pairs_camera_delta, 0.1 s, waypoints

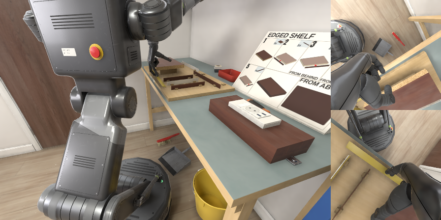R -15 -254 879, 66 54 52, -69 71 15, 96, tips 15 -12 123, 24 104 125, 6 108 125, -10 40 66, -21 39 60. L -222 -385 1038, 88 15 45, 34 -87 -37, 17, tips 17 -24 106, 17 -70 108, 7 -43 74, -10 -41 66, -22 -39 60. Base. Camera 1147, -3 -87 -49

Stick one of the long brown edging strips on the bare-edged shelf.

R: position x=+1 y=-2 z=+0 rotation rx=-0.1 ry=+0.1 rz=+0.0 thumb thumb_x=+0 thumb_y=+0 thumb_z=+0 index index_x=+0 index_y=+2 index_z=+0 middle middle_x=+0 middle_y=-1 middle_z=+1 ring ring_x=+0 ring_y=+0 ring_z=+0 little little_x=+0 little_y=+0 little_z=+0 | L: position x=+0 y=+0 z=+0 grip=-1 thumb thumb_x=+0 thumb_y=+0 thumb_z=+0 index index_x=+0 index_y=+0 index_z=+0 middle middle_x=+0 middle_y=+0 middle_z=+0 ring ring_x=+0 ring_y=+0 ring_z=+0 little little_x=+0 little_y=+0 little_z=-1 | base forward=+0 left=+0 turn_left=+0.0
